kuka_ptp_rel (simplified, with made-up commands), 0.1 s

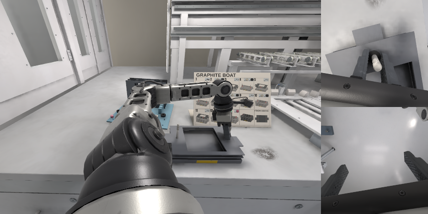R joints 95 19 68 110 78 108 49, 160 -554 1023, 0 0 -100, 0 100 0, 110. L joints 42 81 -39 93 93 -78 147, 439 447 895, 24 -21 -95, -65 -76 0, 23. Torso joints 357. Base. Head 77 28. Camera 61 89 1259, 20 86 -47, 97 -23 0

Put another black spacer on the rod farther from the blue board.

L: PTP_REL {A1 -0.07, A2 0.02, A3 -0.03, A4 -0.02, A5 0.04, A6 0.10, A7 -0.07}
L: GRIP(0.4)
